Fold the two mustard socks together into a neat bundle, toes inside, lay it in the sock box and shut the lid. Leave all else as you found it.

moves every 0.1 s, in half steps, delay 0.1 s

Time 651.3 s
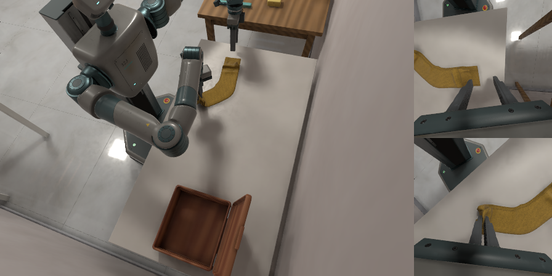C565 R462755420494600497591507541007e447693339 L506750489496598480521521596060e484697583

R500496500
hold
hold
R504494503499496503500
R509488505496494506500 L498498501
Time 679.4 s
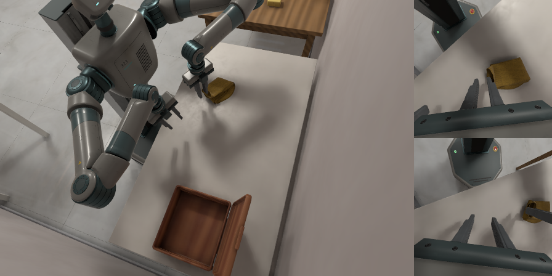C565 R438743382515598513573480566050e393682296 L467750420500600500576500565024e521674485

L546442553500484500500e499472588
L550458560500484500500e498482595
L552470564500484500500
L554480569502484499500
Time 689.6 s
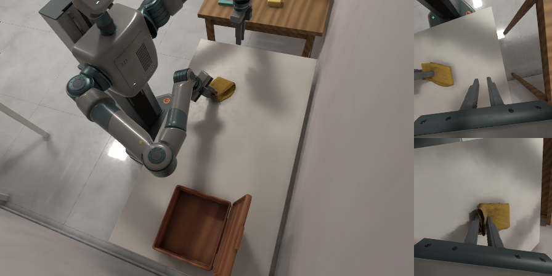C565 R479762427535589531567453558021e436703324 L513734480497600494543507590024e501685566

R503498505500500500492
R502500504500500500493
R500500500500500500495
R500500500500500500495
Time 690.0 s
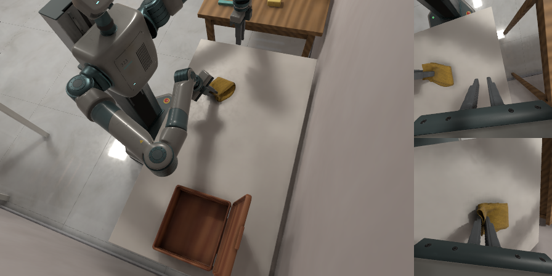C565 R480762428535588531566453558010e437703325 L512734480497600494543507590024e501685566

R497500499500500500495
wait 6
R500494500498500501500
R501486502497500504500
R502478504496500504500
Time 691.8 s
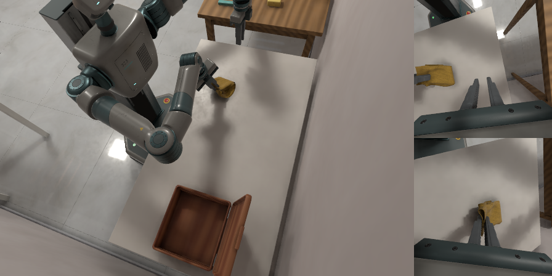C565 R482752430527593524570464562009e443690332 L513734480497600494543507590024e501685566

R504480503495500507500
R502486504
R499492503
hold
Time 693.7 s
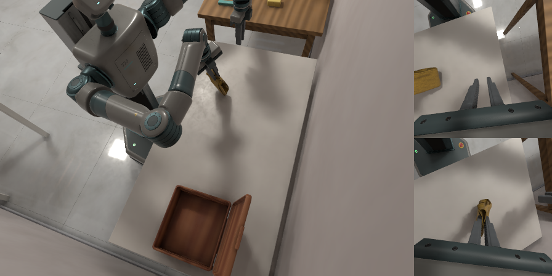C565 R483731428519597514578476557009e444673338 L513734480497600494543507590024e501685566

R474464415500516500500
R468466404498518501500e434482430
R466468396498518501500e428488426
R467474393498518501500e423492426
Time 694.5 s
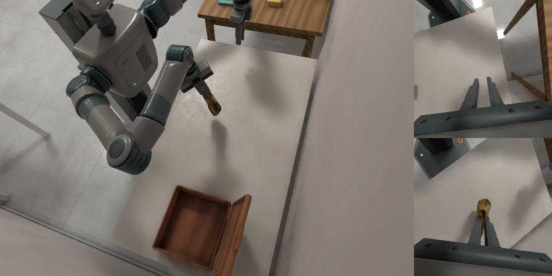C565 R475722397522597511588475541009e422669316 L512734480497600494543507590024e500685566

R482484395498522501500
R484484394498522501500
R488488394500522500500
R489490392500522500500
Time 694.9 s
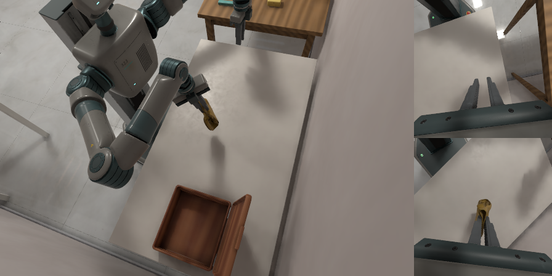C565 R473719379523597507592476530009e409671306 L512734480497600494543507590024e500685566

R492492390500522500500e431512465
R493490387500522500500
R495488386500522500500
R494492389498524501500
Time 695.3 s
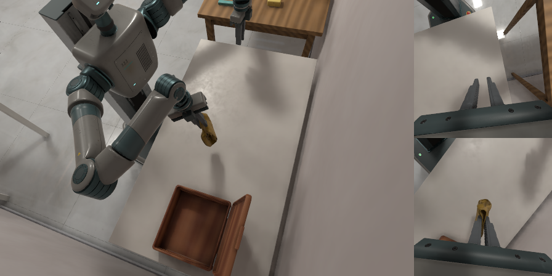C565 R472718361524597505595476518009e397673300 L512734480497600494543507590024e500685566

R493494392498524501500
R492496394497522499500
R491494395499522498500
R489494396499522498500e455510486
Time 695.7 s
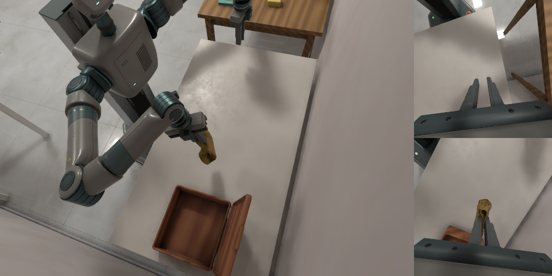C565 R472717342524597502597476505009e388675296 L512734480497600494543507590024e500685566

R489494396500522500500e456506488
R488496399498520501500
R488498399498520501500
R488502403498520501500
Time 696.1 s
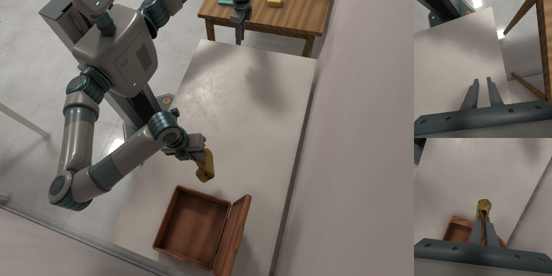C565 R471716324524597499597476493009e380677293 L512734480497600494543507590024e500685566

R489504405499520498500
R489504410499518498500
R491502413499518498500
R490502416498518501500
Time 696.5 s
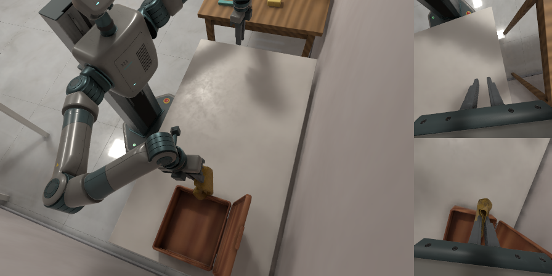C565 R469717308523597496596476483009e375679292 L512734480497600494543507590024e500685566

R487502419498518501500
R487504424498516501500
R486504427499514498500e486498498
R488504430499514498500e490500498
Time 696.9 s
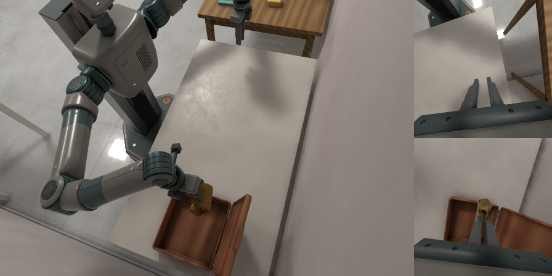C565 R468718294523597494594477473009e373680291 L512734480497600494543507590024e500685566

R489502432499514498500
R491502437500514500500
R493502441498512501500
R494504447498512501500
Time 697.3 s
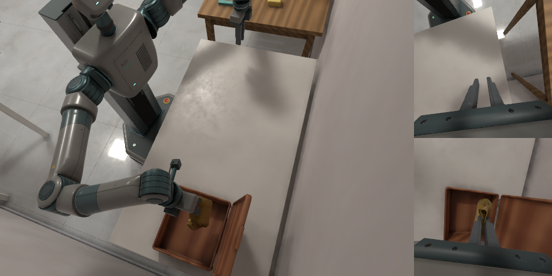C565 R467719284523597492591476467009e371680291 L512734480497600494543507590024e500685566

R495502453497510499500
R496500469
R496498482
R497498495500502500500
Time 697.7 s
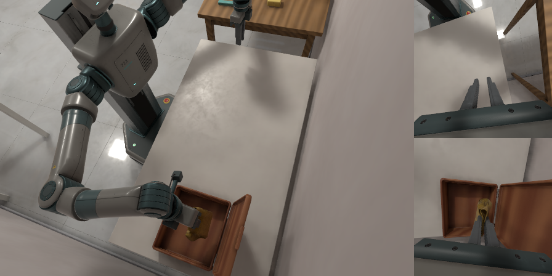C565 R466719275522597491589476462009e371681291 L512734480497600494543507590024e500685566

hold
hold
hold
hold
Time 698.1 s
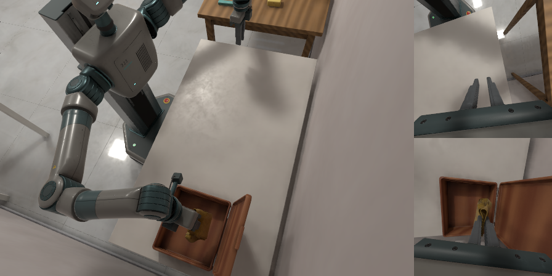C565 R466720273522597490589476461009e371681291 L512734480497600494543507590024e500685566

hold
R497498504
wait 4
R503510501
R504524500
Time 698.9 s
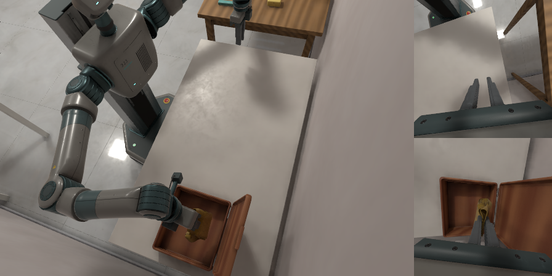C565 R466720273522597490589476461009e371681291 L512734480497600494543507590024e500685566

R506536499
R506542499
R504548498
R502552499
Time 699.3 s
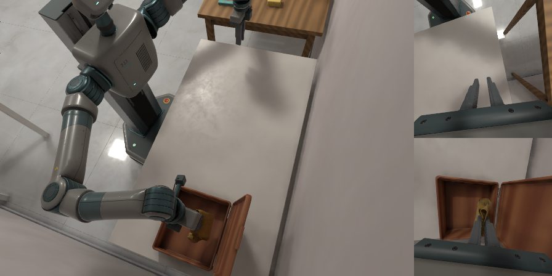C565 R467726273521597490589476461009e372683291 L512734480497600494543507590024e500685566

R502554499
R500556500
R496556500500500496500
R490558503499500494500
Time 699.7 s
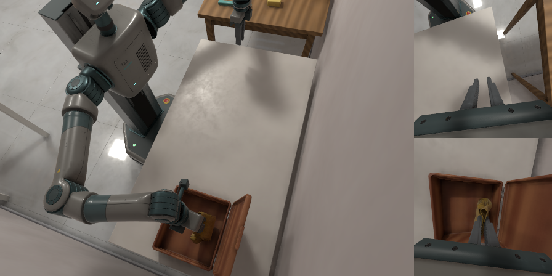C565 R468736273522597490589476461009e371687290 L512734480497600494543507590024e500685566

R485554505498500492500
R479550506496502491500
R473544509495502489500
R470540511494500487500
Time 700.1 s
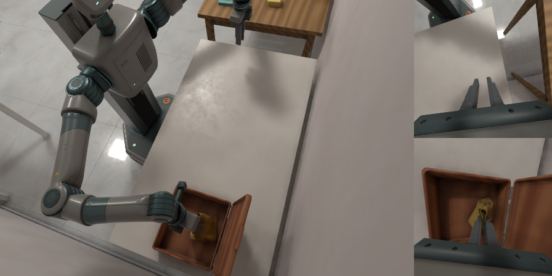C565 R465745273526596488588472461009e365692289 L512734480497600494543507590024e500685566

R468536511496500487500
R469534513496500488500
R470532512496500488500e448508503
R474532511496500491500e454508502
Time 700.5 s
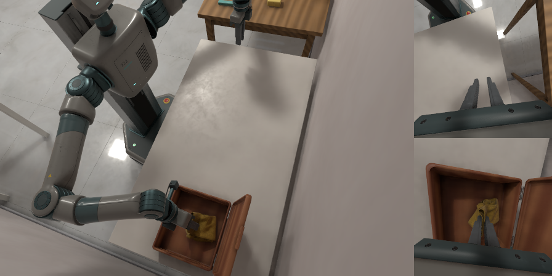C565 R460752275533593486585464462009e355696289 L512734480497600494543507590024e500685566

R476528510496500491500
R478526509496500491500
R481522507
R483520506499500494500
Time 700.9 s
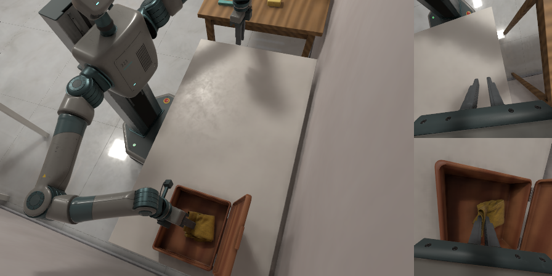C565 R457757277538591483583459463009e347698289 L512734480497600494543507590024e500685566

hold
R493506504
R496502502499500498500
hold
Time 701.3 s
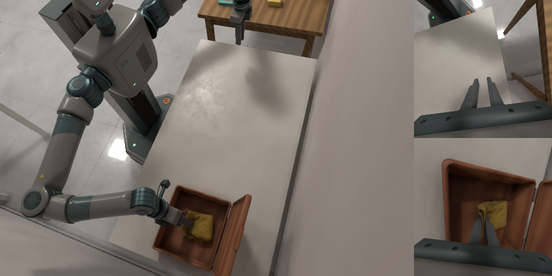C565 R455759277540590483582456464009e343699289 L512734480497600494543507590024e500685566

hold
hold
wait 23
R492502502
R488502504
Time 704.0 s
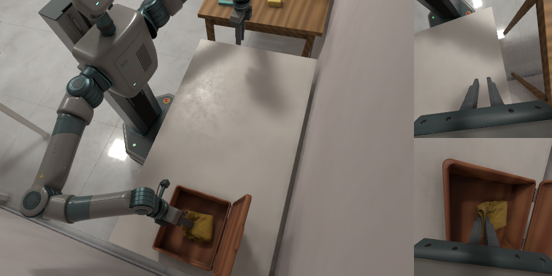C565 R455759277541590483582456464009e342699289 L512734480497600494543507590024e501685566

R482504504
R483504506
R487504504
hold
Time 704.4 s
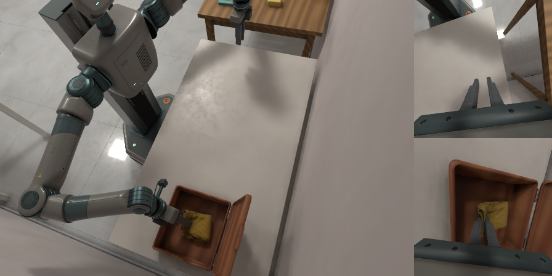C565 R453759278541590482582456464009e340699290 L512734480497600494543507590024e500685566

R494502501
hold
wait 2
R494500501501502502518
R492498502
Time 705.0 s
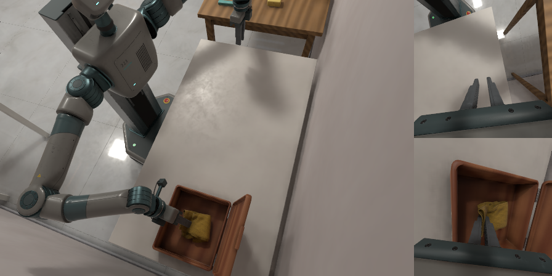C565 R452759278541590482582455464010e340699290 L512734480497600494543507590024e501685566

hold
R495494503500500500497
hold
hold
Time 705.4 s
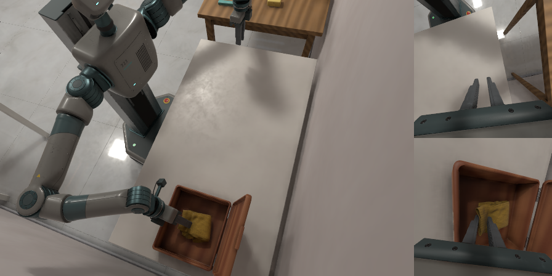C565 R451759278540590482582456463024e339699290 L512734480497600494543507590024e501685566

hold
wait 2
R493492504502500504505
R486486507503500505500
R482478509504500509500
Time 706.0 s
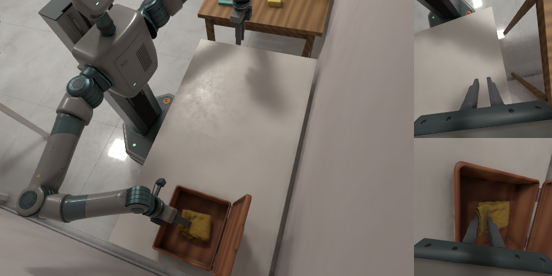C565 R451758278539590483583457463029e339699290 L512734480497600494543507590024e500685566

R480472510504500509496
R481462507503500510500
R483456506503500510500
R487446504504500509500
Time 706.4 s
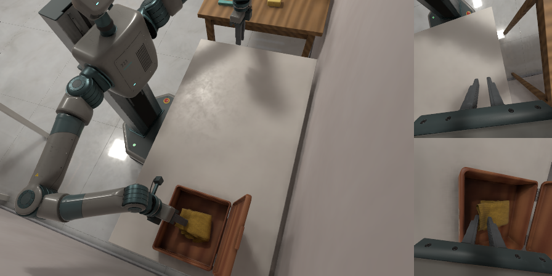C565 R448754280535592485584461463025e339698290 L512734480497600494543507590024e501685566

R491440504504498507500
R496438502
R501440502501496502500
R503442501500496500504
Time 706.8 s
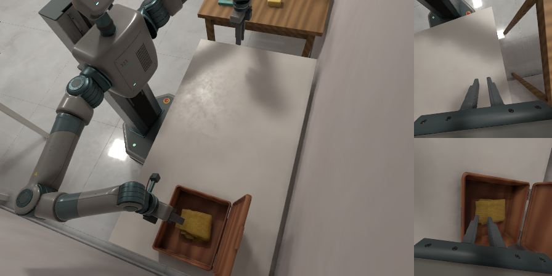C565 R447744280531594487586466463025e341695290 L512734480497600494543507590024e501685566

R504446498500496500500
R506452499500498500497
R506460499500498500500
R506472499
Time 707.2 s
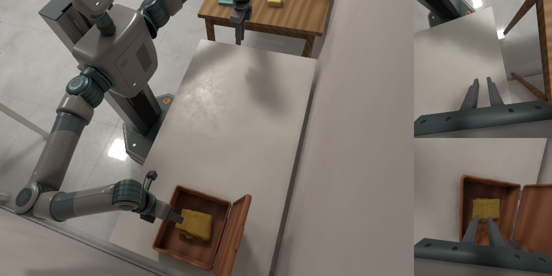C565 R447736280532594488587466464026e343692290 L512734480497600494543507590024e501685566

hold
hold
hold
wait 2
R503484501499498498540
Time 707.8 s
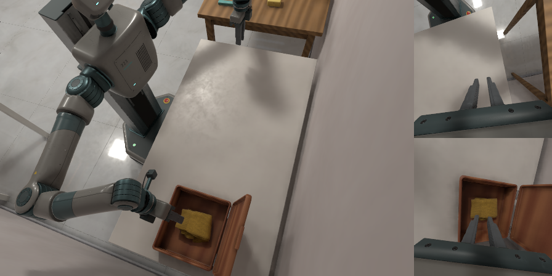C565 R448733280532594488587466465026e345691289 L512734480497600494543507590024e500685566

R506470499499498498540e509484500
R512454496498498496538
R515446495
R519440493497498495500
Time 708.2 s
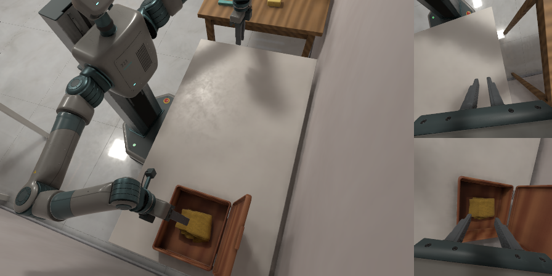C565 R450728279533594487587465466069e345689289 L512734480497600494543507590024e500685566

R521436492497498495500
R525432492496498493500
R530428492496498493500
R532426489496498493500
